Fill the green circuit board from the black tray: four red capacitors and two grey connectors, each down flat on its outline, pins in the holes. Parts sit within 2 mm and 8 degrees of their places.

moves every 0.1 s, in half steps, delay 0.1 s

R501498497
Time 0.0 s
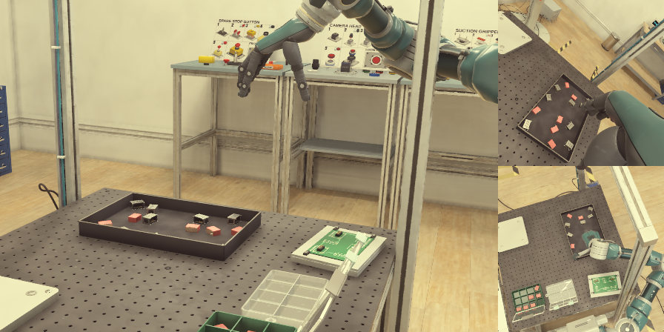C514 R510534529500600500404500527096t515488623i521606624m504606625r487607622l472604602e585518580

Rm500498500
Ri498500500m500481499r500489501l500498501
Ri496500500m500456485r500458494l502476507
Ri495500500m502444462r502436467l506446496
Rm502458456r503448447l507438468
Ri498500500m502481468r502475456l504461454
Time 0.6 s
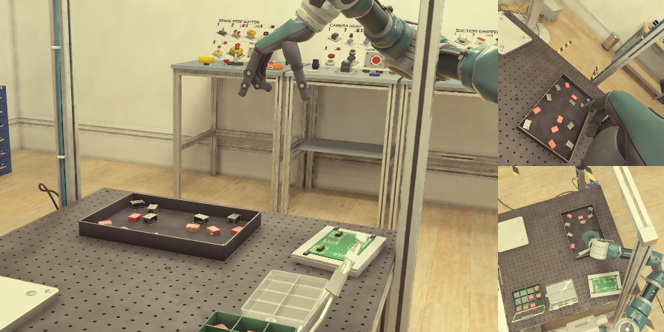C514 R510534529500600500404500527073t515488623i516605624m505548592r489543592l477551599e585518580

Rl502488462
Rm500499493
Rm500500495r500501495l501500494
R502494496r500500498l500500498
R502480496r500500498l500500499e504482502
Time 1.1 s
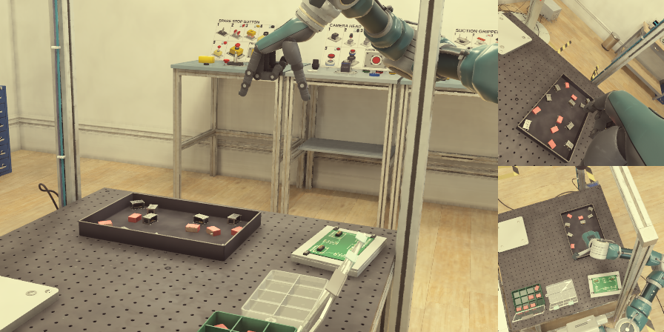C514 R510534529500600500404500527072t515488623i516605624m506544575r490540568l479539560e585518580

R501464497r500500498e504464502
R501456497r500500498e504456502
R503458498r500501499e507460503
R503468498r500501499e507470503
R501484497
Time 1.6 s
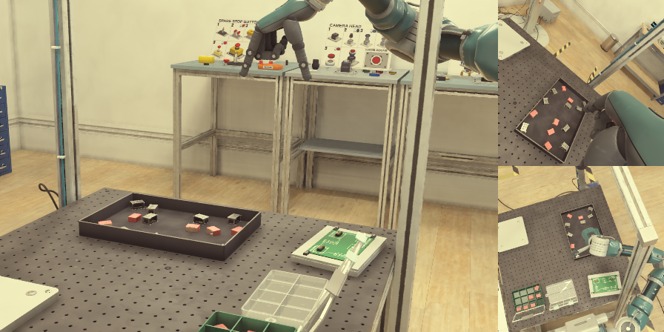C514 R511524529500600500404500527072t515488623i516605624m506544574r490540567l479539560e585508580

hold
hold
hold
hold
B499499500
B497494499
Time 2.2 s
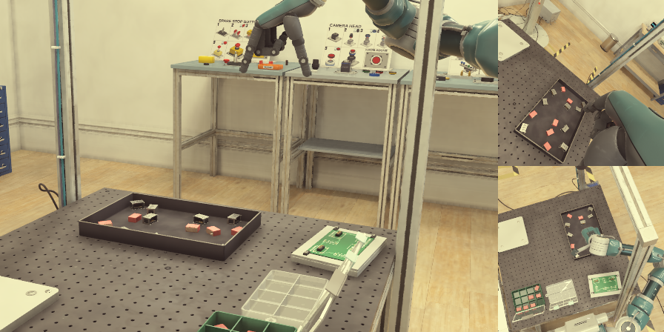C514 R510524529500600500404500527072t515488623i516605624m506544574r490540566l479539560e585507580

B493486498
B488478497
B484471497
B480465496
B478460495
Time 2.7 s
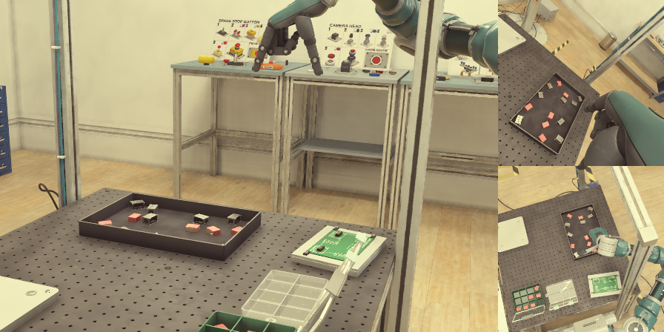C514 R520523539500600500404500528072t515488623i516605624m506544574r490540566l479539560e597507591

B476456495
B474453495
B473451494
B472450494
B472451494
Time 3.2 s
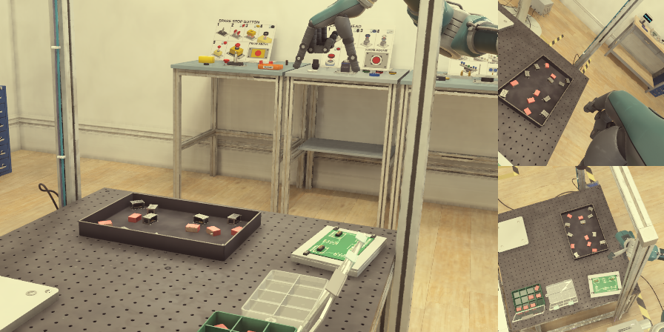C514 R542523561500600500404500530072t515488623i516605624m506544574r490540566l479539560e621507612

B473452494
B475455494
B478459495
B480464496
B483469497
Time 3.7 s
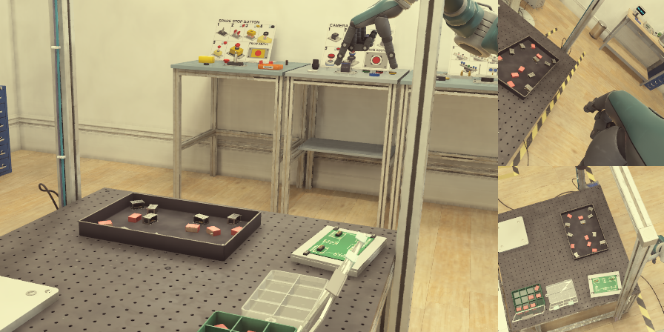C514 R564523583500600500405500532072t515488623i516605624m506544574r490540566l479539560e642507631

B487475498
B491482498
B495490498
B498497500
B500497505
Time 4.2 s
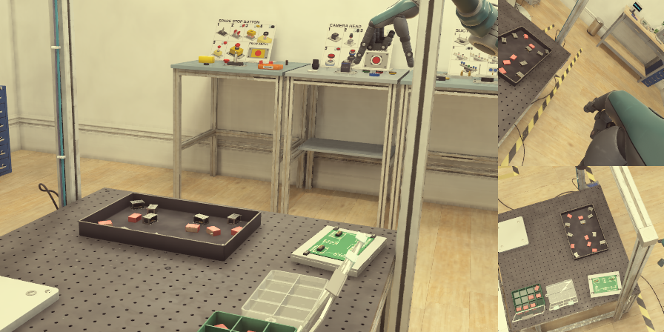C514 R573524592500600500405500532072t515488623i516605624m506544574r490540566l479539560e650507638

B501491511
B502484518
R506500506 B503478523
B503473529
B504469534
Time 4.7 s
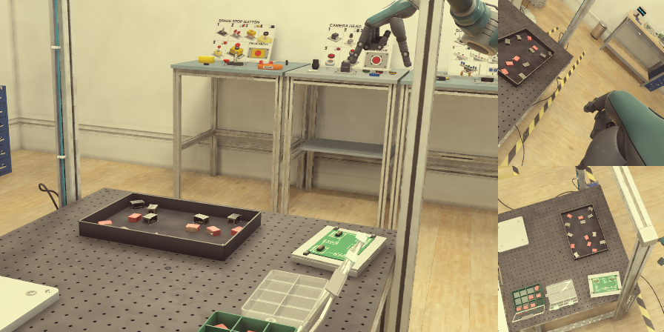C514 R570524593500600500404500527072t515488623i516605624m506544574r490540566l479539560e644507645

B505465540
B505461544
B506457548
B507454551
B507452554
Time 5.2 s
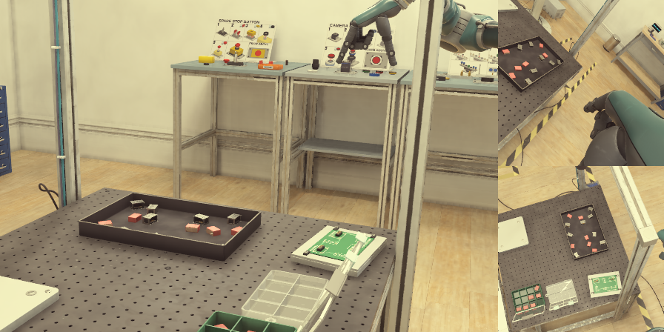C514 R561523595500600500401500510072t515488623i516605624m506544574r490540566l479539560e624507659

B508450557
B508449558
B508448558
B508448558
B508449558
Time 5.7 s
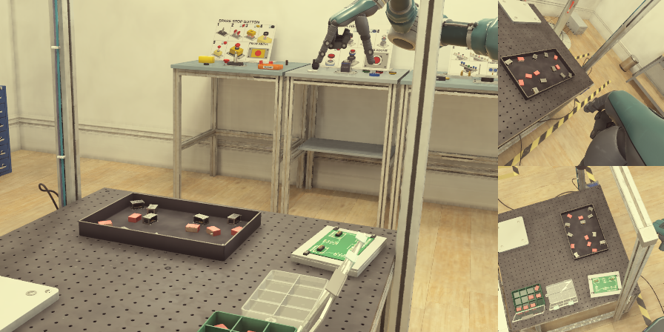C514 R550524596500600500401500489072t515488623i516605624m506544574r490540566l479539560e597507672

B508450557
B508451555
B507453552
B506457549
B506461545
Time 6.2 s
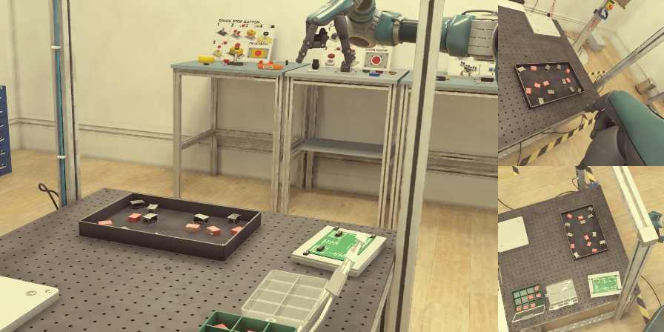C514 R538524595500600500405500468072t515488623i516605624m506544574r490540566l479539560e569507679

B505464541
B504468536
B503473530
B503478524
B502483519
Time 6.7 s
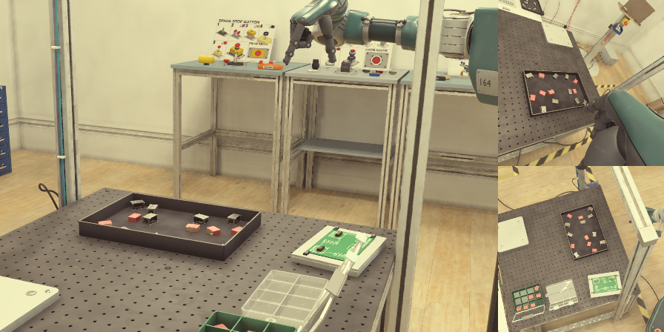C514 R531524592500600500411500455072t515488623i516605624m506544574r490540566l479539560e551507680

B501489513
B501495506
B501497503
B501495506
B502489513
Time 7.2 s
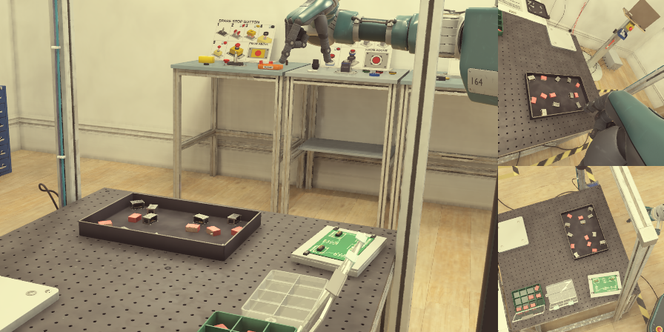C514 R529523591500600500412500452072t515488623i516605624m506544574r490540566l479539560e547507679

B504483520
B506477526
B508472531
B509468536
B510464542
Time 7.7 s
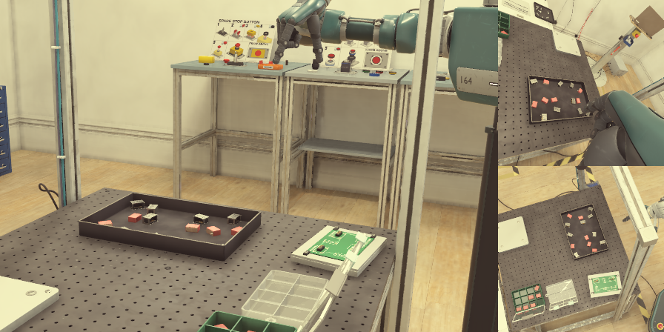C514 R523524588500600500417500444072t515488623i516605624m506544574r490540566l479539560e531507677

B511461547
B512458550
B513455553
B515452556
B515450559
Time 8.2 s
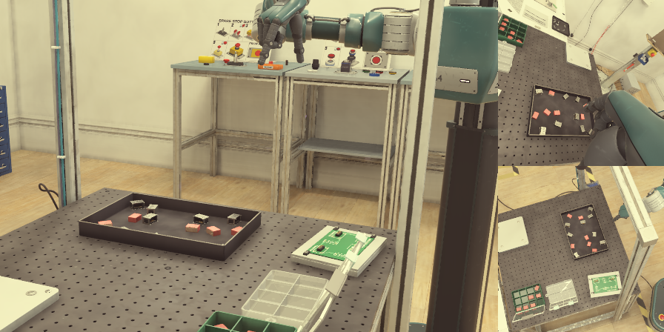C514 R513523579500600500429500429072t515488623i516605624m506544574r490540566l479539560e503507668

B516448561
B516448561
B516448561
B515449561
B515449560
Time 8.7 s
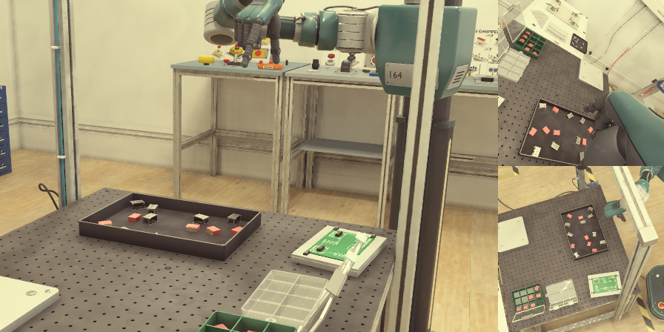C514 R503524566500600500447500415072t515488623i516605624m506544574r490540566l479539560e473507650

B515451558
B514453555
B513456552
B512459548
B510462544
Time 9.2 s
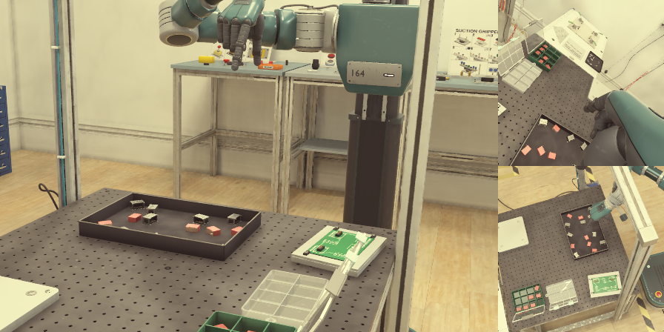C514 R496524553500600500467500406072t515488623i516605624m506544574r490540566l479539560e450507629

B509466539
B508471534
B507476529
B505481523
B504486517
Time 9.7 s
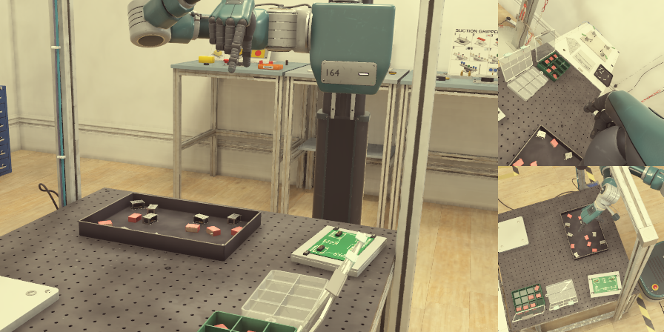C514 R494524543500600500480500402072t515488623i516605624m506544574r490540566l479539560e438507614

B502491510
hold
hold
hold
hold
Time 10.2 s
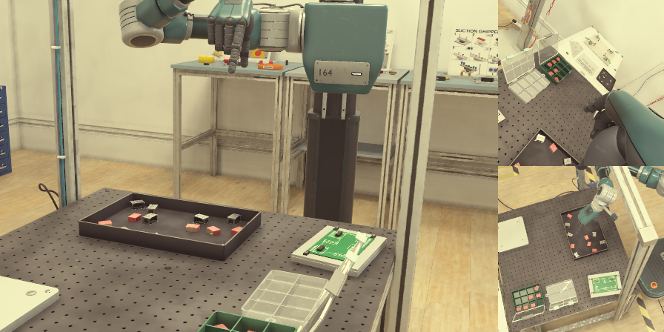C514 R494523542500600500482500402072t515488623i516605624m506544574r490540566l479539560e437507612

hold
hold
hold
hold
R488514503503492501500
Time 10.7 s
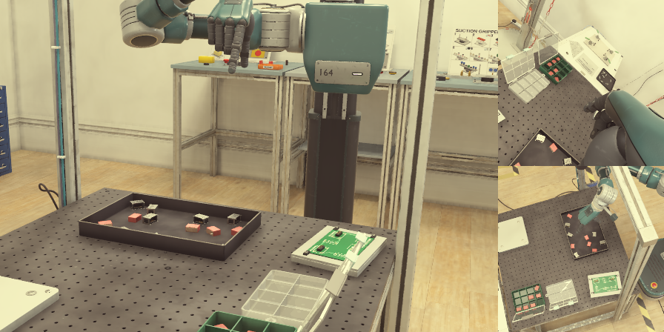C514 R494523542500600500482500402072t515488623i516605624m506544574r490540566l479539560e437507612

R466534502507484500500
R440560501513472499500
R422580502519464500500
R413592503520460502500
R412594501520458502500
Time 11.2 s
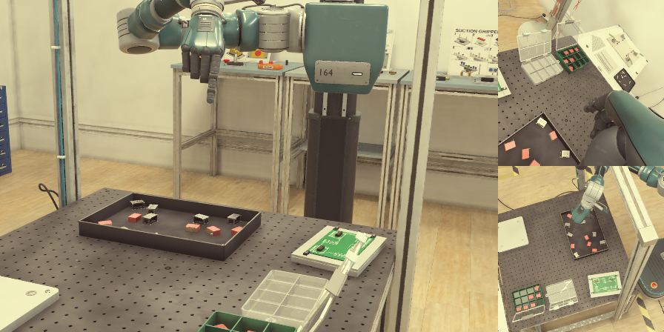C514 R476541543498599514509514401072t515488623i516605624m506544574r490540566l479539560e431514626

R413594503519458505500
R414594505519458508500t500503501i500498501
R415592507518458510500t500508501i499492501
R421586505518460510500t500511501i500489501
R439568504512468509500t500511501i500488501e504512488
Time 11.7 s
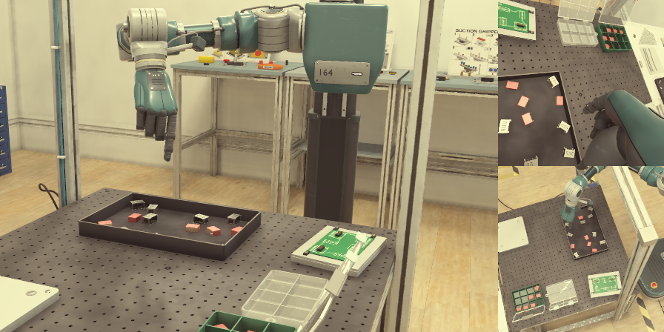C514 R452567544484594529544533416060t515495624i515597625m506544574r490540566l479539560e431520629

R460546503507478508500t500512500i500487500e502502492
R480520502502488503500t500512500i500487500e501502495
Rt500511500i500488500
Rt500511500i500490500
Rt500509500i500495500
